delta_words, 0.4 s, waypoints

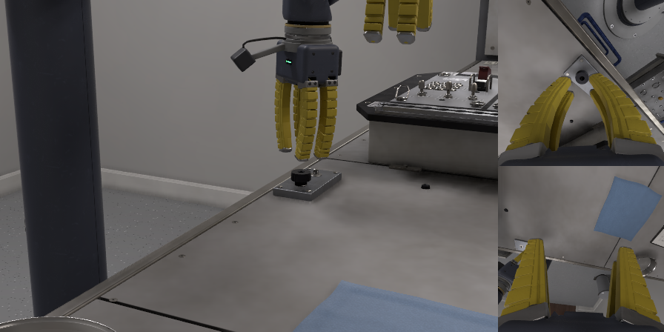R 152 73 735, 0 100 0, -33 0 -94, 110. L 76 261 997, -2 100 -1, -40 0 92, 29. Camera 1103, 0 27 96, 100 0 0

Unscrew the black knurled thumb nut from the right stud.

R right 0 L left 1 down 45 away 4 tipnear 1 tipright 1 close 1
